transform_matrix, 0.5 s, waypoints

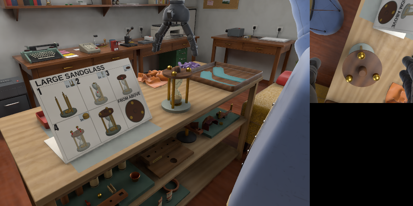R 600 -121 311, 0 3 -100, 96 29 1, 152, tips 0 -92 177, 15 90 178, -15 90 178. Base. Camera 24 578 493, 63 -64 -44, -71 -70 -1
matrix: -0.286 0.958 -0.001 0.600 0.958 0.286 0.028 -0.121 0.027 0.007 -1.000 0.311; gripper: 0.152; thumb: 0.000 -0.092 0.177; index: 0.015 0.090 0.178; middle: -0.015 0.090 0.178
base: 0.000 0.000 0.000

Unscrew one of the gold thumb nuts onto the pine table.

matrix: -0.223 0.975 0.000 0.599 0.975 0.223 -0.002 -0.131 -0.002 -0.001 -1.000 0.307
